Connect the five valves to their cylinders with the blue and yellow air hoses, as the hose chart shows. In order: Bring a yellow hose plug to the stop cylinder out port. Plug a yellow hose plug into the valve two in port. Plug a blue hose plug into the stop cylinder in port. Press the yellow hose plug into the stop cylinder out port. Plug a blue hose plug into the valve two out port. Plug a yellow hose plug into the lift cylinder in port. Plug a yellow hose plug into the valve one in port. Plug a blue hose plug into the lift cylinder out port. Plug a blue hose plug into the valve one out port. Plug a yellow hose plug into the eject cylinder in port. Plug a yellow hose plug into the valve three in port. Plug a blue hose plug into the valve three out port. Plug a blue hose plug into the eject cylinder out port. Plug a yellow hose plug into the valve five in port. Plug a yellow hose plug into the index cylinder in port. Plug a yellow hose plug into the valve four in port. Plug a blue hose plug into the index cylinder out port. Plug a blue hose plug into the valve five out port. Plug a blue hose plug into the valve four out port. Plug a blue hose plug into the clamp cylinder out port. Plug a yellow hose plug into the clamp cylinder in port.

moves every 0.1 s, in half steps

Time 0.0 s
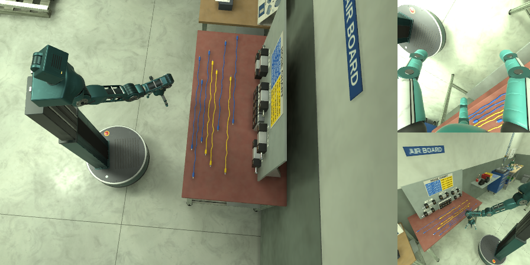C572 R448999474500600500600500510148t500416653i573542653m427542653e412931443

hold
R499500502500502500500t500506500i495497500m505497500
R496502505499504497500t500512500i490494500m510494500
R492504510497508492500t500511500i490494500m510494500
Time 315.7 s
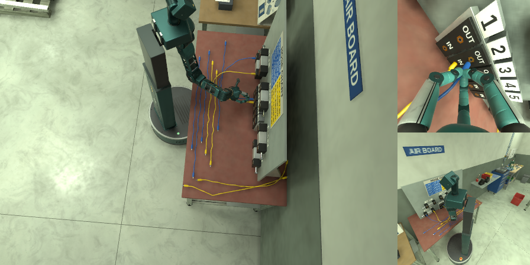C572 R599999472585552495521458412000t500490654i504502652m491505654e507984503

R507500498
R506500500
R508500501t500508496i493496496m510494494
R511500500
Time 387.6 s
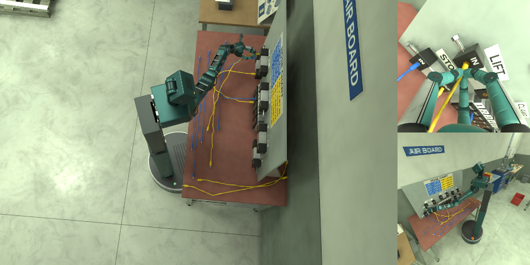C572 R608975541595531494510453412003t500491652i507504651m490506652e527946470

Rt500501499i501500500m503498499
Rt500502500
Rt500503499i499499499m505497498
Rt500505499i496497498m508496497
Rt500505498
hold
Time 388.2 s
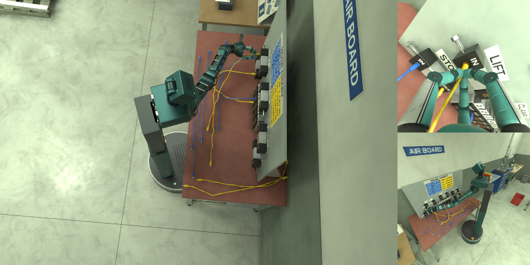C572 R608975541595531494510453412002t500491652i506503650m490506652e527945470

hold
R527502491i498499499m507496497
R531500493t500504499m506497497
Ri499499499m506497498
hold
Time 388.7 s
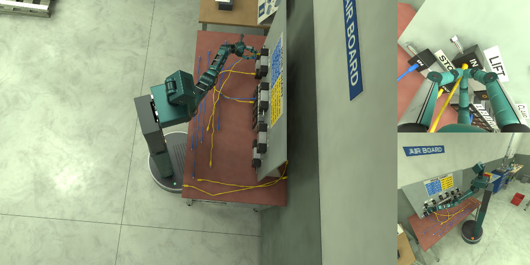C572 R610975542595531494509453412002t500491652i506503650m490506652e528944471

Rm505497498
Rt500503499i499500500
hold
Rm504498498
hold
Ri500500499m504498499
hold
R521502491t500501500i502501500m502499499
R519502490t500496500i505503501m499501500
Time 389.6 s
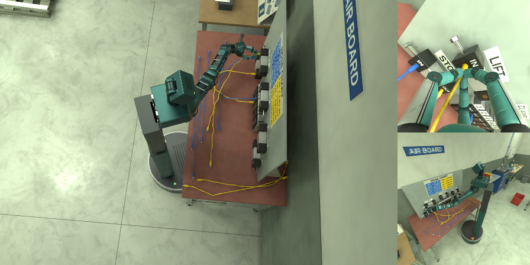C572 R610975542595531494510453412003t500490652i507504650m490506652e528944471

R514502491t500494501i507504502m496502501
R509500493t500494501
R495496496t500495501m497502501
R481486499
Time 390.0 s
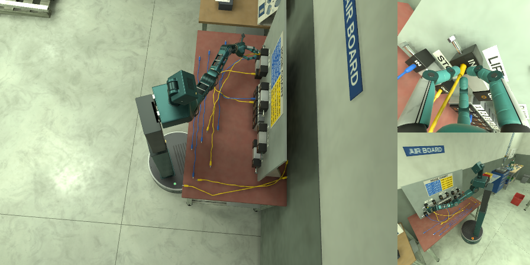C572 R611975541595531493509453412016t500483653i513508652m486508653e527945470

R470468501
R463454502499500502500t500501500
R454464491500500511500
R447480475501500520500t500501500
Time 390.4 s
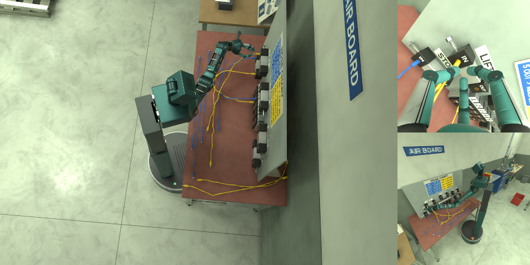C572 R601967540593536494512453412017t500483653i514508652m485508653e524949469

R440494457502500527500t500501500
R435496447504500529500
R431500445501498524500
R429504451500498517500
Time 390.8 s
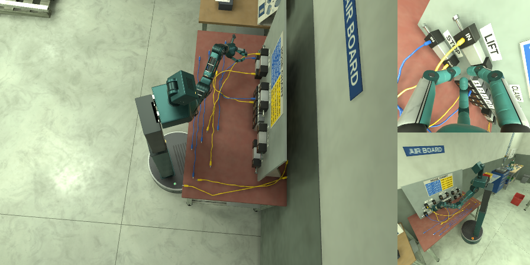C572 R587967529585552496522458412016t500484653i514508652m485508653e519959463

R430510455500496515500
R430514460499496513500
R432520460500496511500
R432524460500496511500
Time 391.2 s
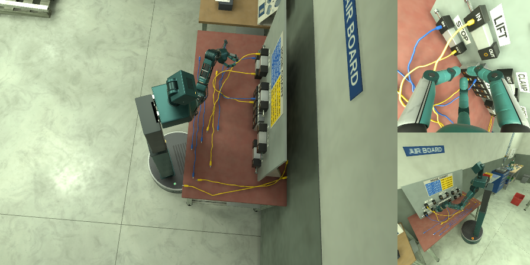C572 R572970521581559500529461413016t500484653i514508652m485508653e513967456

R430528460500494511500
R430532464499494508500
R430538466500494506500
R428544470500492506500
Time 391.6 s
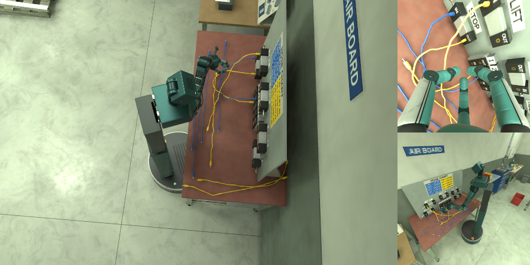C572 R557978513577564504536463414016t500484653i514508652m485508653e506975447

R428548470498492506500
R431552468498492506500
R436550473499494504500
R443546480499494504500
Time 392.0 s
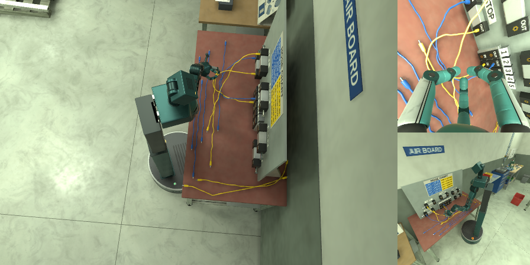C572 R543988507575566508542463417016t500484653i514508652m485508653e500981436

R460534487
R476522490499498502500
R489510496
hold
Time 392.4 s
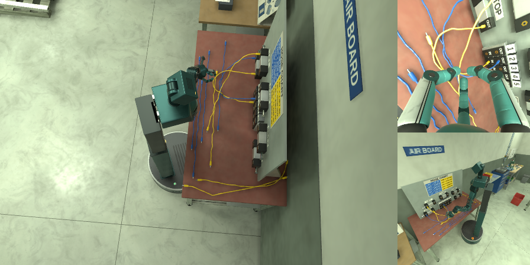C572 R538992506574567509543463418016t500484653i514508652m485508653e497983431

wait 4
R501500503
hold
R500500500
hold
hold
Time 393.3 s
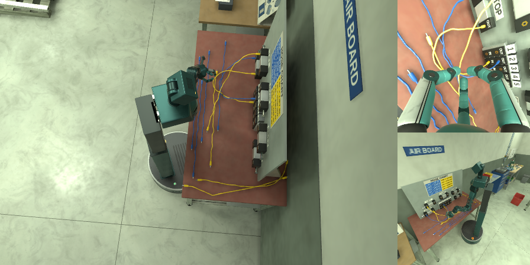C572 R538992506574567509543463418016t500484653i514508652m485508653e497983431

B500500498
B500500494
B499500488
B498500482
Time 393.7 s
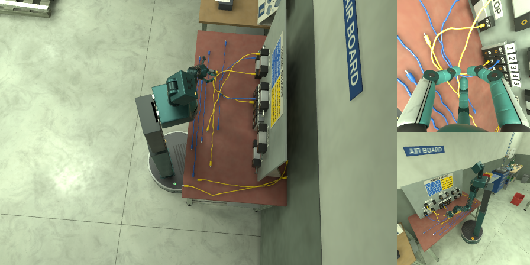C572 R539992505574567508543463417016t500484653i514508652m485508653e498983431

B498500476
R501500498 B498500470
B497500464
B497500458
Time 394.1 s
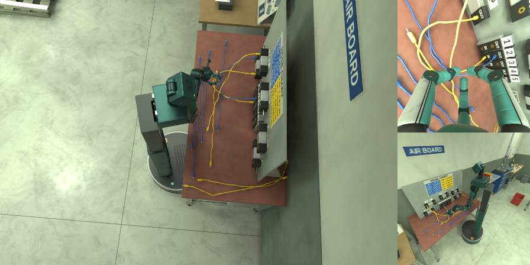C572 R548992499574567501535463414016t500484653i514508652m485508653e499983428

B496500453
B496500448
B495500443
B495500438
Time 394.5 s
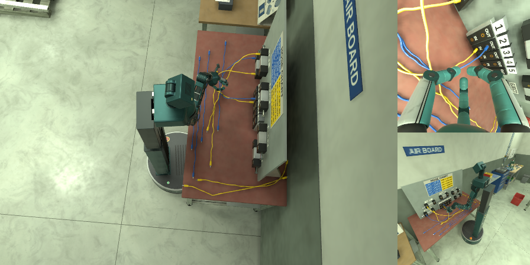C572 R560992486574567490522463410016t500484653i514508652m485508653e502983424

B495500434
R501500498 B495500430
B494500426
B493500423
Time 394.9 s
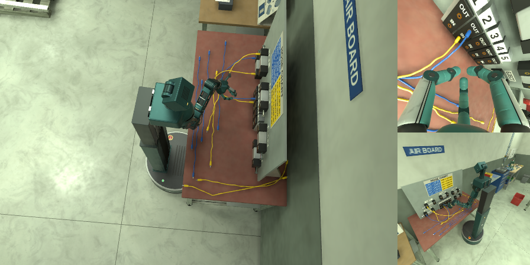C572 R574992467570567476503463407016t500484653i514508652m485508653e504983418

B493500420
B494501417
B494501415
R503500499 B493501414
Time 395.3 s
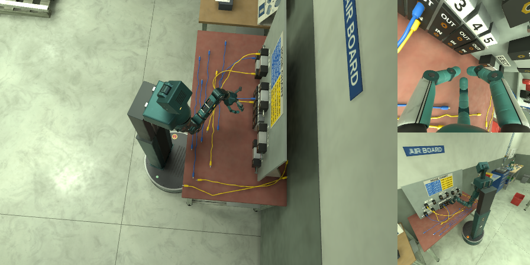C572 R585992441562567460481463409016t500484653i514508652m485508653e505983410

B492501412
B493501411
B493501411
B493501411
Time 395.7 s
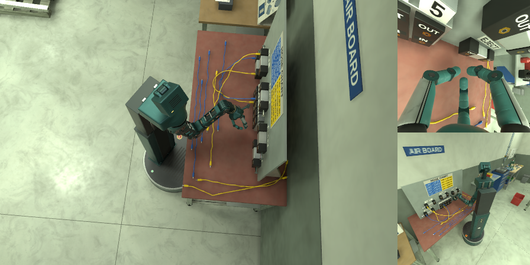C572 R589992411550567445458463417016t500484653i514508652m485508653e504983401

B493501411
B493501413
B493501415
B493501417
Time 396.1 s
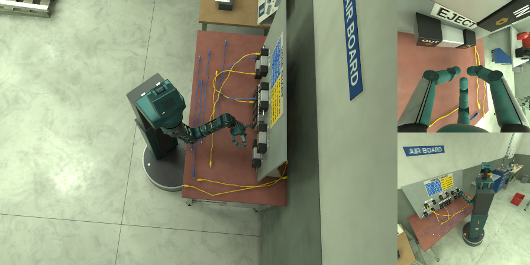C572 R585992381534567434439463430016t500484653i514508652m485508653e501983393

B494501419
B494501422
B494501425
B494501428
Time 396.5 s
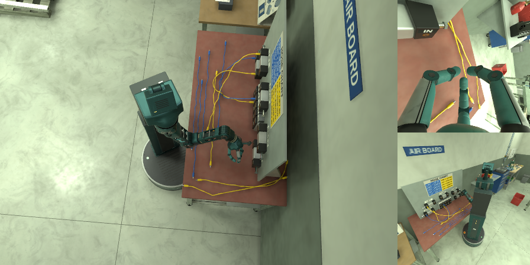C572 R577992358520567429426463444016t500484653i514508652m485508653e496983387

R499500502 B495500432
B495500436
B495500440
R502500501 B496500445
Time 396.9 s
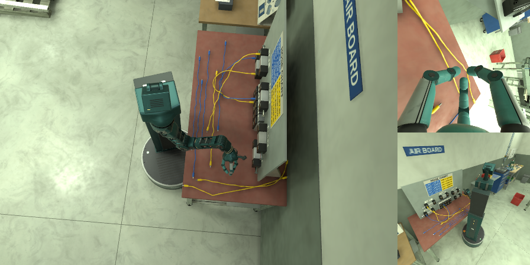C572 R565992339506567426416463460016t500484653i514508652m485508653e491983383

B496500450
B497500456
B497500461
B498500467
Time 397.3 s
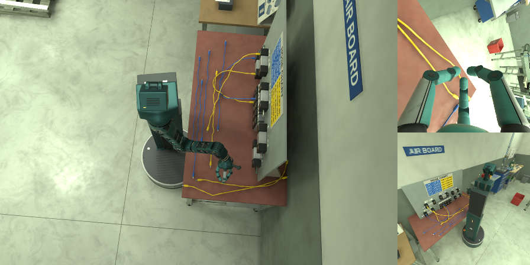C572 R553992326494567426411463473016t500484653i514508652m485508653e488983381

B498500472
B498500479
B498500485
R501500503 B499500491
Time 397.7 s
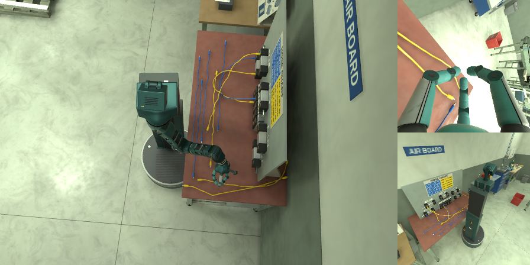C572 R547992320489567427409463479016t500484653i514508652m485508653e486983380

B499500497
B494500501
B484500504
B472500507
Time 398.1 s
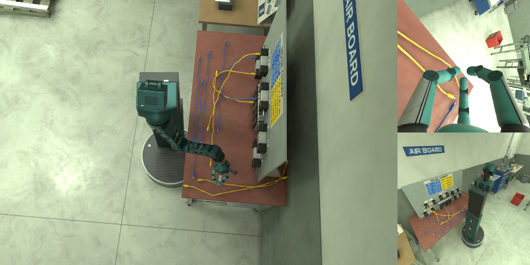C572 R547993322489567427409463480016t500484653i514508652m485508653e486983383

B461500510
B453500512
B445499514
B439499515
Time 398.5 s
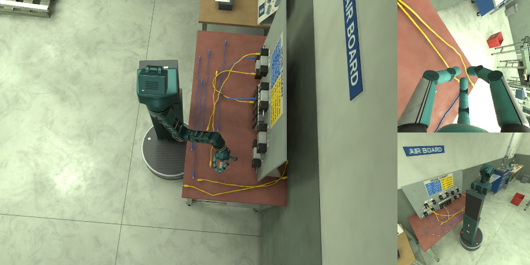C572 R549992345491567426410463477016t500484653i514508652m485508653e486983402

B434499514
B431499514
B430499516
B431499515
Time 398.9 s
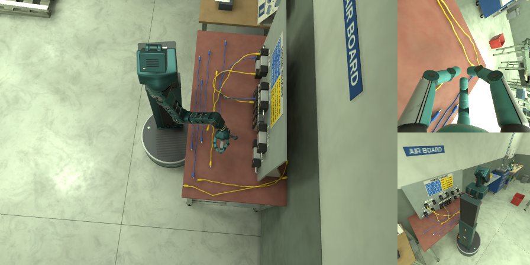C572 R550992377494567426411463473016t500484653i514508652m485508653e485983432

B433499514
B437499513
B444499512
B451500511
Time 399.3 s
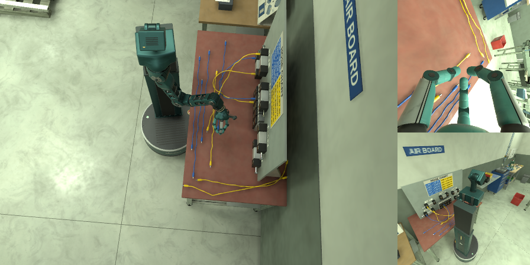C572 R550992408498567426412463470016t500484653i514508652m485508653e483983460

B460500508
B468500507
B479500505
hold
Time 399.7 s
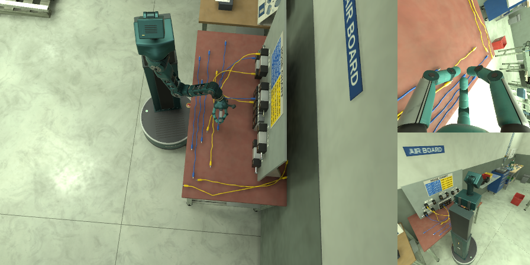C572 R550992424499567425413463468016t500484653i514508652m485508653e481983474

hold
hold
hold
hold
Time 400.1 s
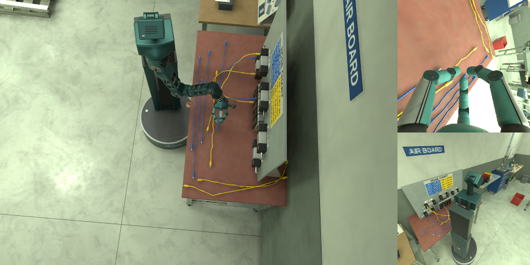C572 R550992423499567426413463468016t500484653i514508652m485508653e481983474

hold
hold
hold
hold
